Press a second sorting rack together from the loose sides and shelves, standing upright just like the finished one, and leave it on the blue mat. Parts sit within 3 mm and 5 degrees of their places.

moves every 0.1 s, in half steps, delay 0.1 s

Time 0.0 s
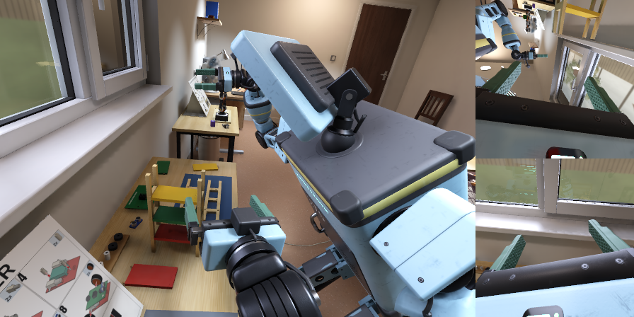C526 R468531480401506490489472595110e549594516 L501562338468507595405491469110e557618257

hold
B500499500
B499497501
B497494501
B496491502
B495487502
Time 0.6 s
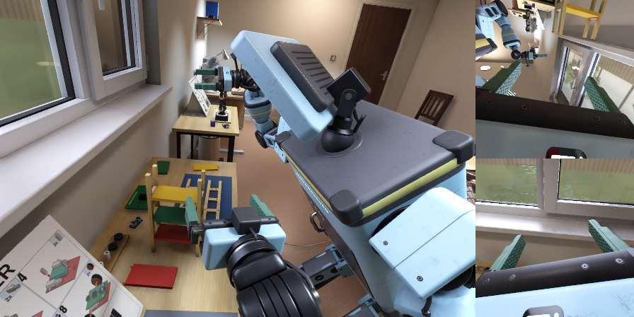C526 R468531481401506490488472595110e549594517 L502562339468507594405491469110e558618258

B493484503
B492481503
B491479504
B490476504
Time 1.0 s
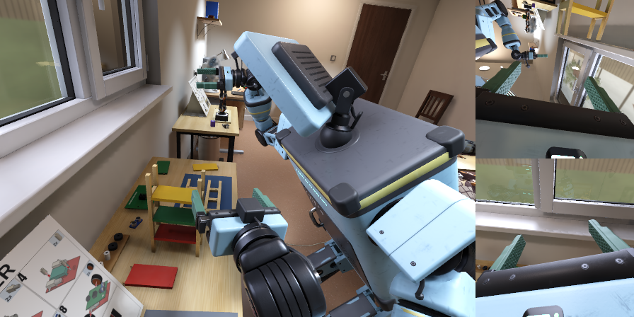C526 R468531487401506489488472595110e549594523 L504562345467507594406491468110e560618265

B489474505
B488471505
B487469506
B486467506
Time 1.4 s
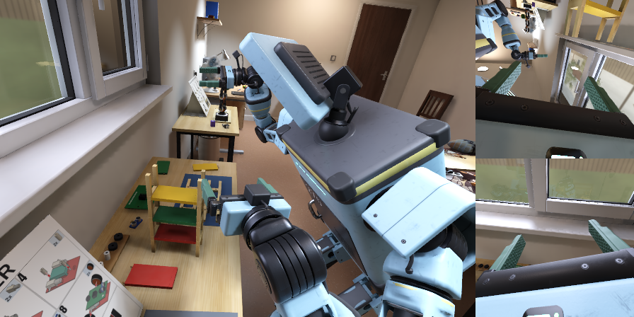C526 R469531497401506488486472595110e550594535 L507562356466507594406491466110e564618276

B486466506
B485464507
B485463507
B484462507
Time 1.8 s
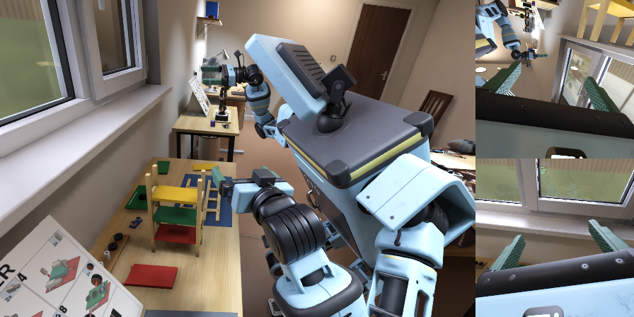C526 R470531511401506486485472595110e550594549 L510562369464507593407491465110e569618291

B484461507
B483460507
B483460507
B484461507
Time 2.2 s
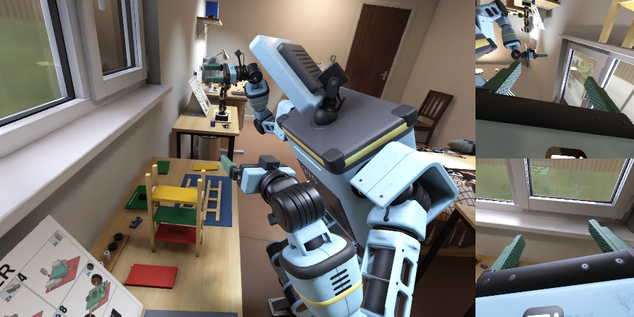C526 R471531526402506484483472594110e550594566 L514562386462507592408491463110e575618308

B484461508
B484461507
B484462507
B484463507
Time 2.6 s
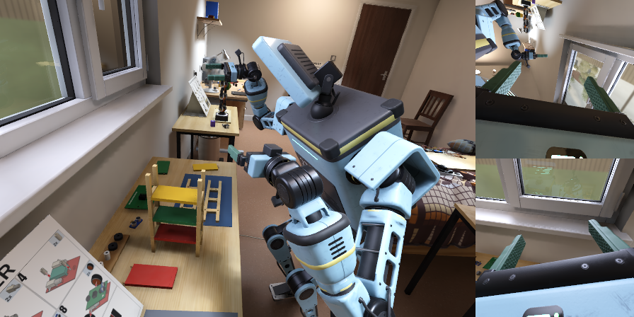C526 R472531541402506481480472594110e549594583 L518562402460507591408491461110e580618326

B485464507
B486465506
B486467506
B487469506
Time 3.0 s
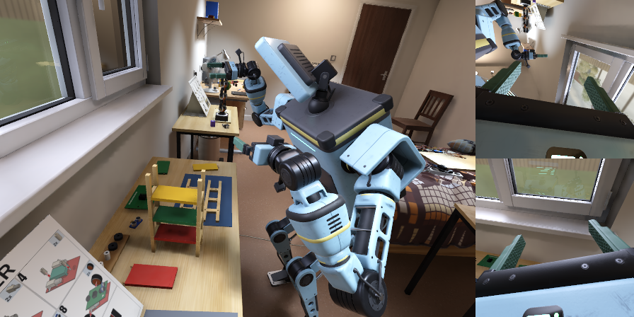C526 R472531555402506479479472594110e549594599 L521562417458507591409491459110e585618342

B488472505
B489474505
B490476504
B491478504
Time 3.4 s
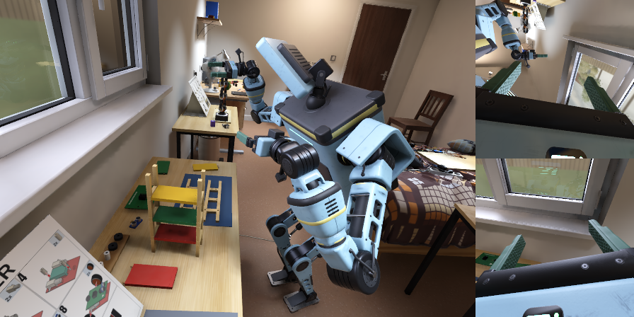C526 R472531566403506478477472593110e548594611 L523562429457507590410491457110e588618355

B492481503
B493484503
B495487502
B496490502
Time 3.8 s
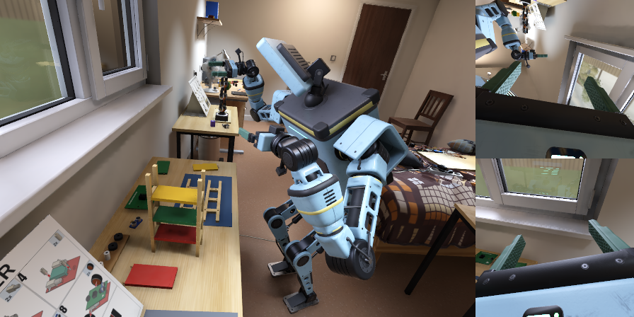C526 R472531574403506477476472593110e548594620 L524562437456507589410491456110e590618364

B497494501
B498497501
hold
hold
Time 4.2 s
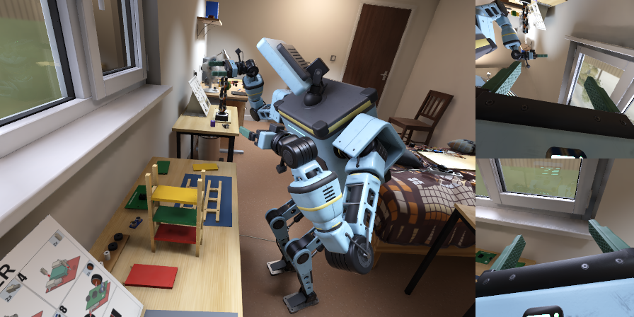C526 R472531577403506476476472593110e547594623 L525562440455507589411491456110e591618367

hold
hold
hold
L489492481498496497497
L477484458495492494492
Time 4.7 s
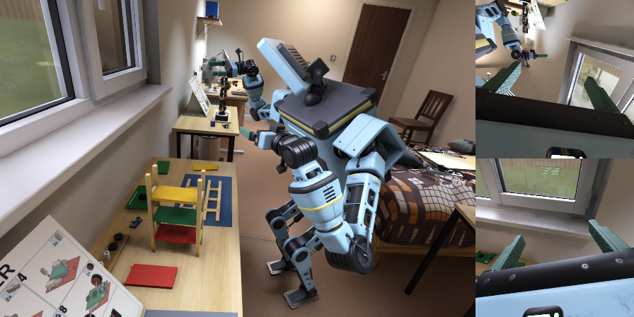C526 R472531577403506476476472593110e547594623 L525562440455507589411491456110e591618367

L465474434493488487500
L455468417492486486486
L450464407491484484500
L450464407491482484481
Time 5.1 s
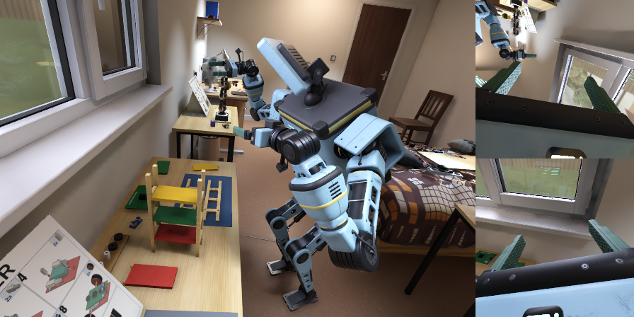C526 R472531577403506476476472593110e547594623 L518557427449515585414496449109e589610362

L450464407489482485500
L450464407489482485497
L450466407492480486500
L449470406492478486496
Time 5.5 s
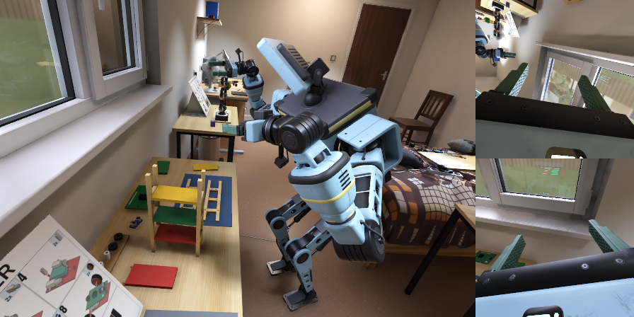C526 R472531577403506476476472593110e547594623 L507549407442527577421502439087e585595357

L447478403491476484500
L444486402490474483496
L440502407490472483500
L438516411488470484496
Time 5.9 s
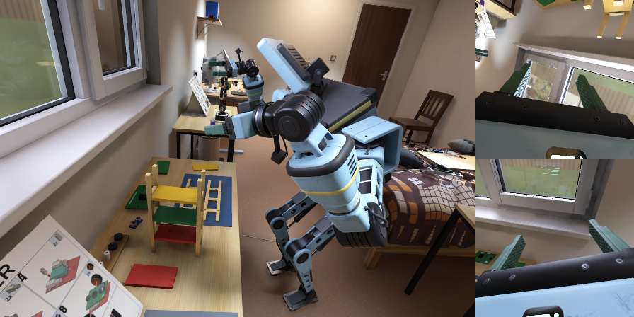C526 R472531577403506476476472593110e547594623 L496544386434538565432507427079e581582355

L441536419487468482500
L445554431489466481496
L449574446490466483500
L450590457488468484500
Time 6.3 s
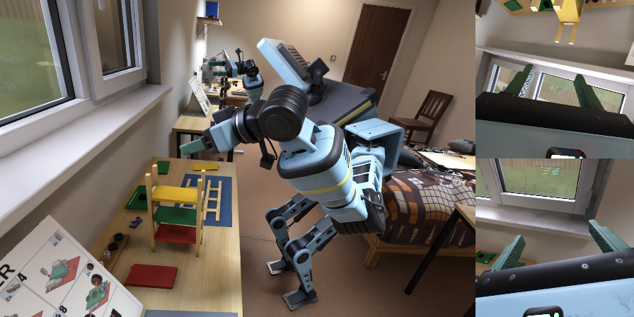C526 R472531577403506476476472593110e547594623 L484551369428552545452509413071e577575356

L456602470489470485500
L462606478491470487500
L466606483492470489500
L467604485492472489500
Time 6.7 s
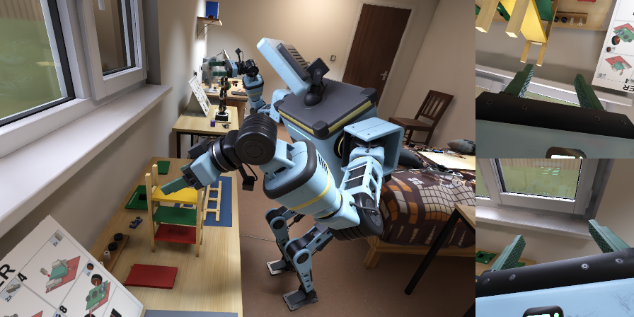C526 R472531577403506476476472593110e547594623 L474572362427563524474506404071e577581357

L467604485491474491500
L471606484491476491500
L480608490494482495500
L489606495496490498500
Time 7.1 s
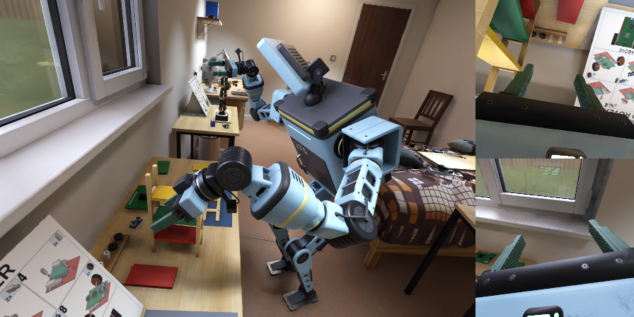C526 R472531577403506476476472593110e547594623 L467595358429570506493501400071e576588359

L497608500
L500602500
L500580500
L500554500
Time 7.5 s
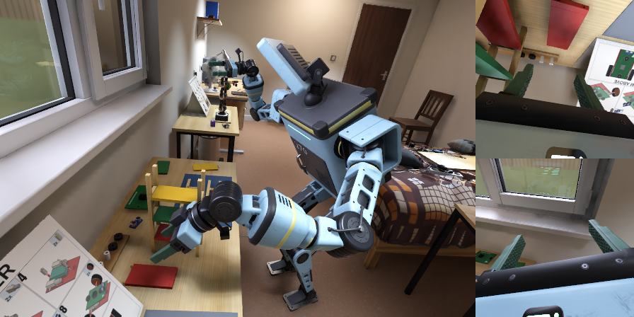C526 R472531577403506476476472593110e547594623 L466618357429571501498499400071e579598361

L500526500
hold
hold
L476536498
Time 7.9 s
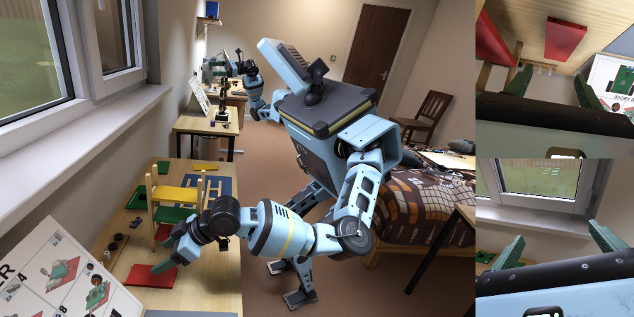C526 R472531577403506476476472593110e547594623 L466625357429571501498499400071e580601362

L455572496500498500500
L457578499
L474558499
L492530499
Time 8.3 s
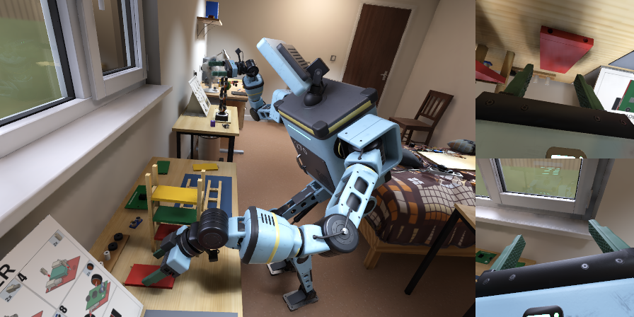C526 R472531577403506476476472593110e547594623 L459637357430571501498500400071e574604367

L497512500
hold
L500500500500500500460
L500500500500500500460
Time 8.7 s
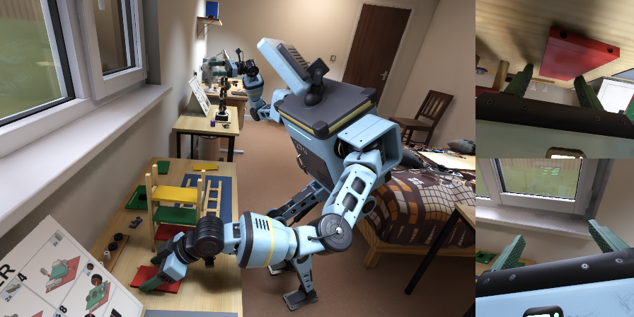C526 R472531577403506476476472593110e547594623 L458641357429571501499499400071e573605369

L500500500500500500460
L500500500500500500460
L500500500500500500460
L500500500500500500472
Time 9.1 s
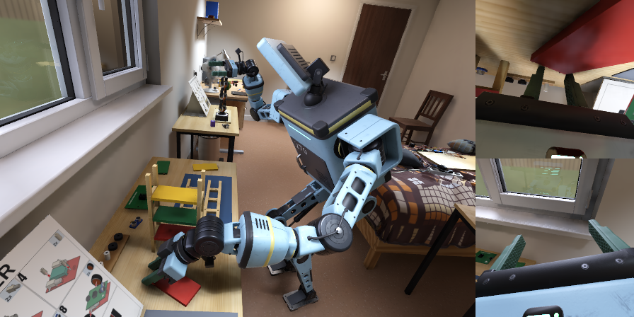C526 R472531577403506476476472593110e547594623 L458641357429571501499499400028e573605369

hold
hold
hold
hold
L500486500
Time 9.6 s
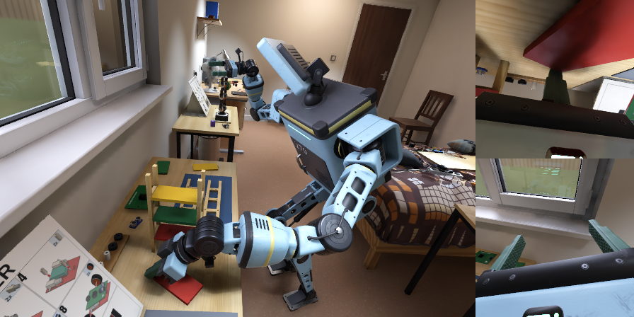C526 R472531577403506476476472593110e547594623 L458641357429571501499499400000e573605369

L504472499502502499515
L521464495502514499500
L537466490499526498528
L548470485499532498500
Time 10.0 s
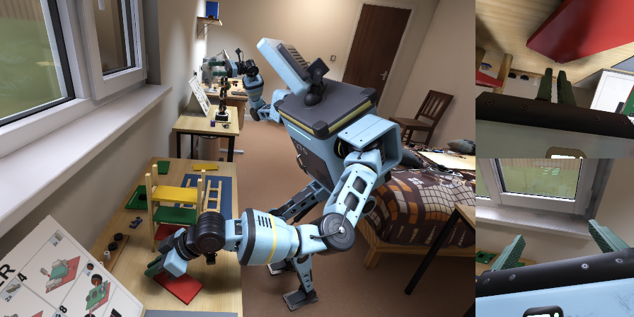C526 R472531577403506476476472593110e547594623 L459636357430571504494500400015e574603367

L552476487500534497518
L552480487500534497500
L552480487500536500518
L551480485501536502500
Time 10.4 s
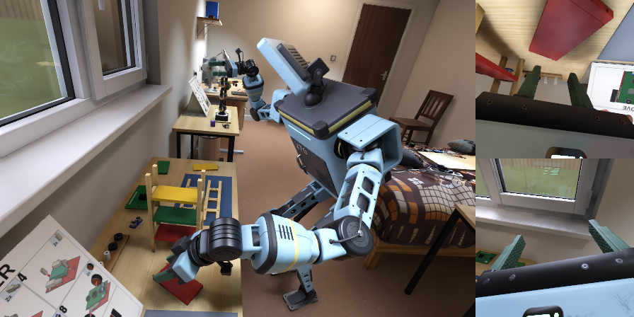C526 R472531577403506476476472593110e547594623 L470630354434572520470500405047e581600361

L549482487501534502509
L539484489501526502500
L527490493501518502500
L513496498
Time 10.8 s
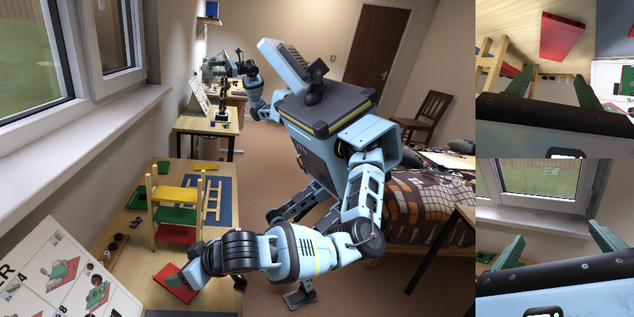C526 R472531577403506476476472593110e547594623 L481626351439571536448499414070e585598358

hold
hold
hold
L481536514500498500500
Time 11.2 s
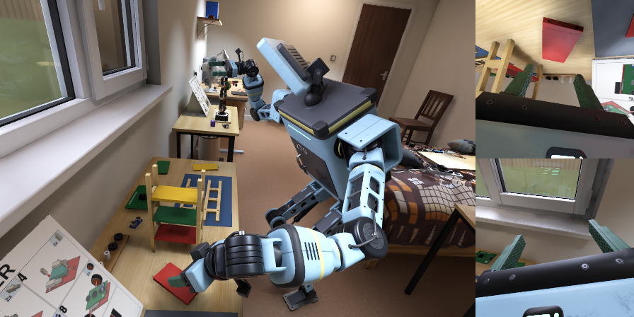C526 R472531577403506476476472593110e547594623 L482626350441571538445499416070e586598357

L463568527500496500500
L465574527
L481556514500498500500
L494530505
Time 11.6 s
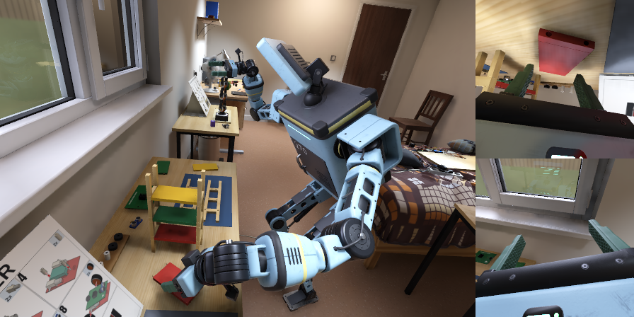C526 R472531577403506476476472593110e547594623 L476638355440571538447500416070e582602361

L498510501
hold
L500500500500500500460
L500500500500500500460
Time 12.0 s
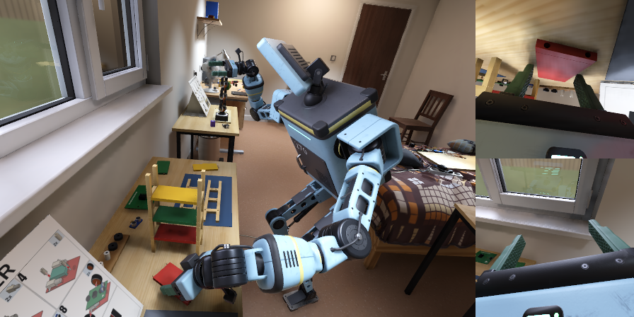C526 R472531577403506476476472593110e547594623 L476640355440571537447500415069e581603363

L500500500500500500460
L500500500500500500490
L500500500500500500490
L500500500500500500490
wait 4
L500476500
L503450500
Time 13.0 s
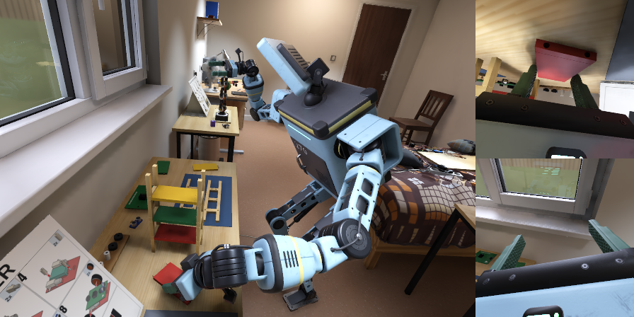C526 R472531577403506476476472593110e547594623 L476640355440571537447500415058e581603362

L508422501497500500500
L522408504494502499500e521474478
L552416507486504498500
L581438513478506496500
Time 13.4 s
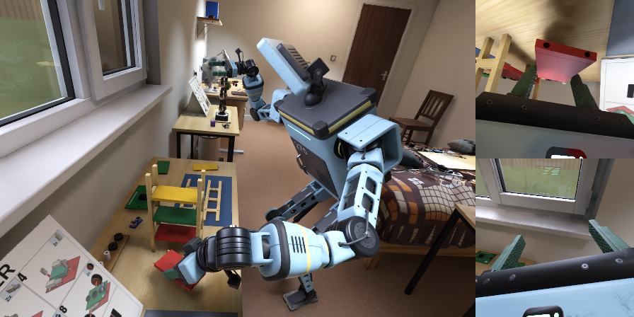C526 R472531577403506476476472593110e547594623 L478625356440572536447498415058e583598359

L599454517473506497500
L604462518472508495500
L604466518471510494500
L603466519473510493500
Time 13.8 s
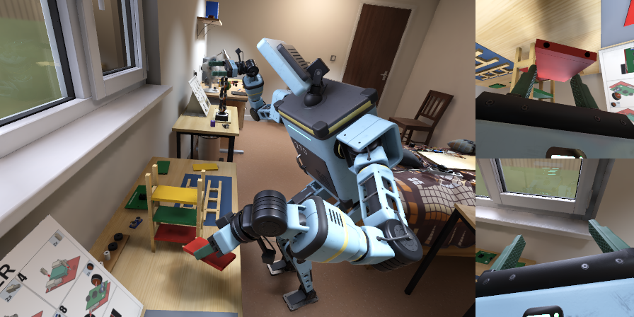C526 R472531577403506476476472593110e547594623 L497614358443579523443483419058e603593351

L604466521471510491500
L601466523470510489500
L588470530469512485500
L574476538468514483500
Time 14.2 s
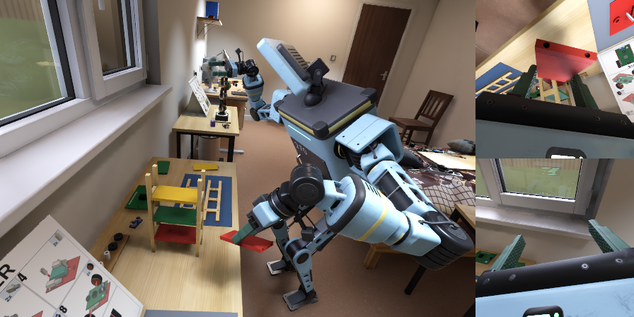C526 R472531577403506476476472593110e547594623 L519606363448585509437469429058e621582347

L554484545468514483500
L538490549468514483500
L517496554468514483500
L502500558467512482500
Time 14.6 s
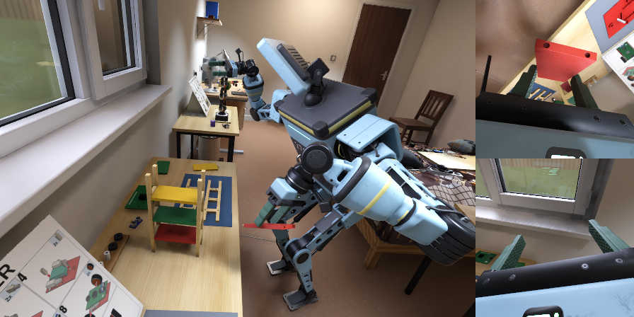C526 R472531577403506476476472593110e547594623 L532602372458590492427461444058e621579346

L488506563467512482500e385516514
L478508565467514482500e381494519
L468510565470512482500e379478528
L461514563474512484500e390460532
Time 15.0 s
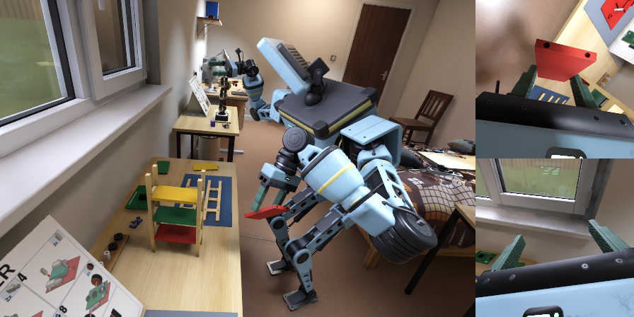C526 R472531577403506477476472593110e547594623 L530602385468591473417460462058e598582349

L455516564476512483500e392440541
L446520569473512480500e383430557
L438522574472512478500e381432574
L436524576474512477500e387448589
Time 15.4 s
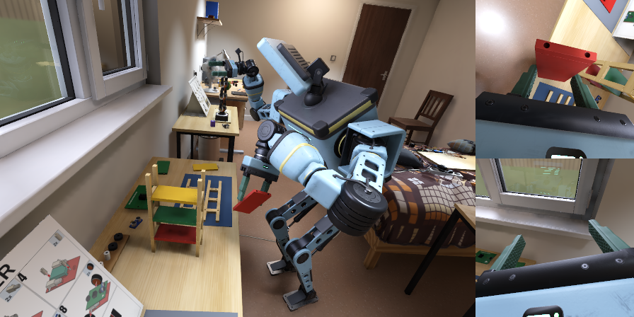C526 R472531577403506477476472593110e547594623 L520606400478587457409465477058e573571359

L436524578475510476500e392452607
L436524578477510475500e405448618
L436522578478510474500e417444631
Re503500500 L436522578478510474500e431452644
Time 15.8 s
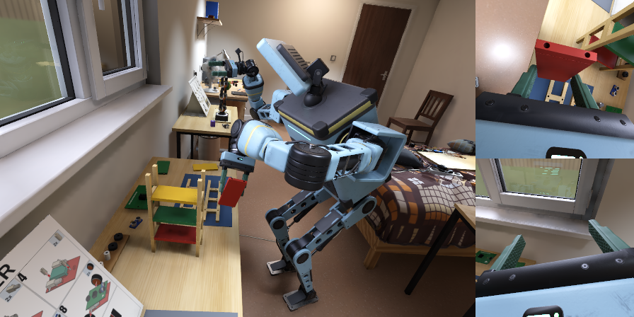C526 R472531577403506477476472593110e547594623 L506611417489580442403480490058e549559382

L440528563481508474500e448468636
L450538541485508479500e465490612
L468536513491506487500e482498570
L487530492e496496522
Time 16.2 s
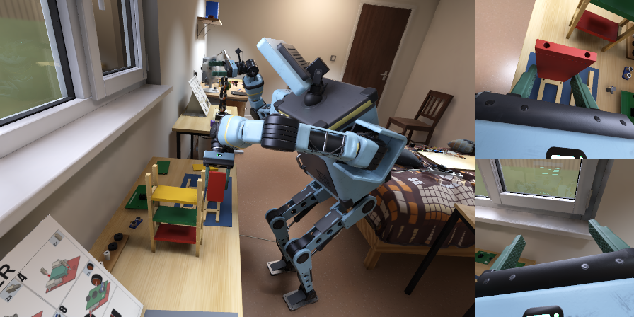C526 R472531577403506477476472593110e548594623 L494617430500572430400498497058e538552410

L498518487502500499500
hold
hold
hold
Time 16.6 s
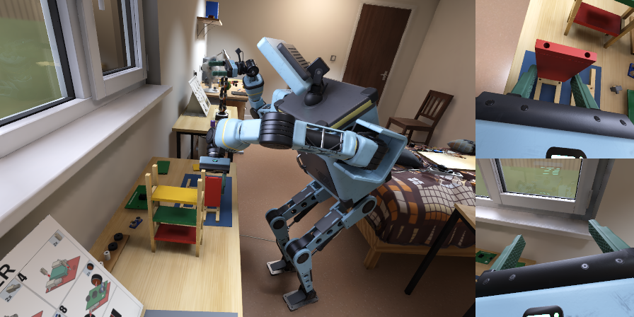C526 R472531577403506476476472593110e548594623 L492622429501571429400500498058e537552413

hold
L502504503
L502508506
L501512504500502500500
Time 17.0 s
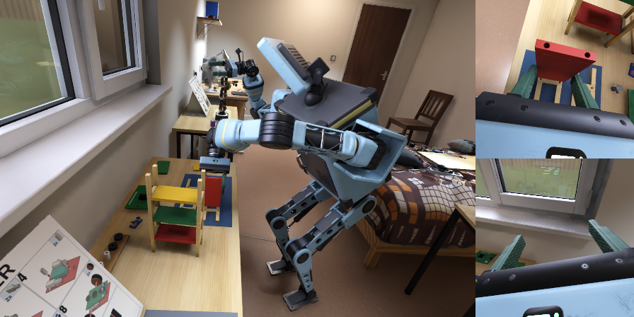C526 R472531577403506476476472593110e548594623 L492622429501571429400500498058e537552413

L500510503
L500510500
L500510500
L500512500
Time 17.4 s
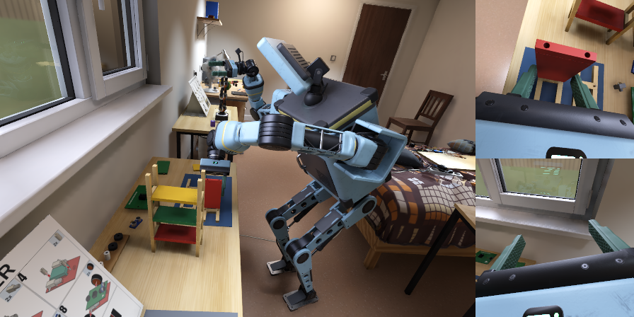C526 R472531577403506476476472593110e548594623 L492624430501571429400500499058e537554414

L500514500
L500518500
L500524500
L500526500
